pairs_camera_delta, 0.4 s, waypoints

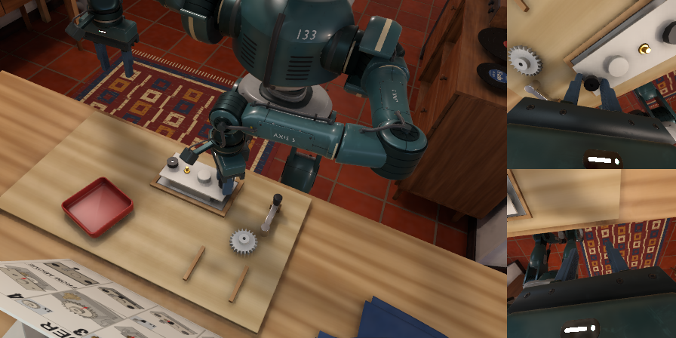R -320 -238 886, -11 63 77, -95 -29 11, 50. L -66 30 845, -10 63 77, -33 -75 57, 34. Base. Camera 737, 11 -63 -77

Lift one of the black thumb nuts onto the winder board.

R: position x=+0 y=+0 z=+0 | L: position x=-1 y=-1 z=+0 rotation rx=-1.9 ry=+11.0 rz=+13.4
